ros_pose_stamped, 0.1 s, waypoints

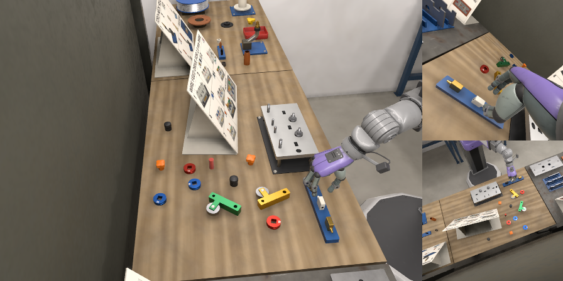R 669 140 82, 0 0 -100, 99 -12 0, 32, tips 15 24 122, 24 71 123, 6 71 122, -8 31 78, -18 32 71. Base. Camera 1060 698 834, -12 -74 -67, -98 20 -5
pose: {position: {x: 0.6693, y: 0.1401, z: 0.0817}, orientation: {x: 0.749, y: 0.662, z: 0.000, w: 0.000}}
gripper: {position: 0.0323}
thumb: {thumb_x: 0.0149, thumb_y: 0.0240, thumb_z: 0.1219}
index: {index_x: 0.0238, index_y: 0.0714, index_z: 0.1229}
middle: {middle_x: 0.0060, middle_y: 0.0712, middle_z: 0.1225}
ring: {ring_x: -0.0085, ring_y: 0.0315, ring_z: 0.0783}
little: {little_x: -0.0183, little_y: 0.0318, little_z: 0.0707}
base: {forward: 0.0000, left: 0.0000, turn_left: 0.000}

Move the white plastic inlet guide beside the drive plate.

pose: {position: {x: 0.6677, y: 0.1425, z: 0.0777}, orientation: {x: 0.749, y: 0.662, z: 0.000, w: 0.000}}
gripper: {position: 0.0315}
thumb: {thumb_x: 0.0149, thumb_y: 0.0250, thumb_z: 0.1219}
index: {index_x: 0.0238, index_y: 0.0724, index_z: 0.1229}
middle: {middle_x: 0.0060, middle_y: 0.0722, middle_z: 0.1225}
ring: {ring_x: -0.0086, ring_y: 0.0320, ring_z: 0.0782}
little: {little_x: -0.0176, little_y: 0.0320, little_z: 0.0709}
base: {forward: -0.0004, left: 0.0000, turn_left: 0.000}
